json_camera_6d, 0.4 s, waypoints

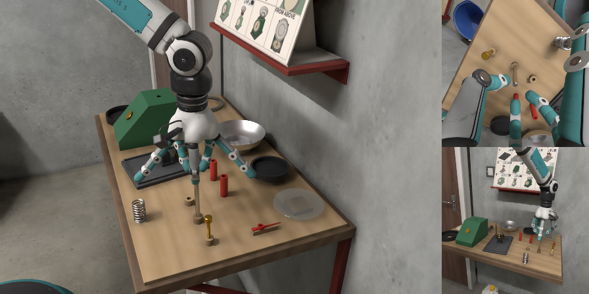R -54 51 830, 0 87 50, -5 -50 87, 34, tips 0 -25 146, 112 -36 130, 15 20 147, -15 20 146, -113 -36 129. Base. Camera 604, -1 -87 -50
{"arm": {"position": [-0.054, 0.051, 0.830], "rotation": [-0.999, 0.029, -0.042, -0.050, -0.498, 0.866], "gripper": 0.034, "thumb": [0.000, -0.025, 0.146], "index": [0.112, -0.036, 0.130], "middle": [0.015, 0.020, 0.147], "ring": [-0.015, 0.020, 0.146], "little": [-0.113, -0.036, 0.129]}, "base": [0.000, 0.000, 0.000]}

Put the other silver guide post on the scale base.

{"arm": {"position": [-0.053, 0.076, 0.847], "rotation": [-0.999, 0.034, -0.039, -0.050, -0.495, 0.868], "gripper": 0.025, "thumb": [0.000, -0.021, 0.146], "index": [0.113, -0.036, 0.129], "middle": [0.012, 0.016, 0.147], "ring": [-0.012, 0.016, 0.146], "little": [-0.113, -0.036, 0.129]}, "base": [0.000, 0.000, 0.000]}
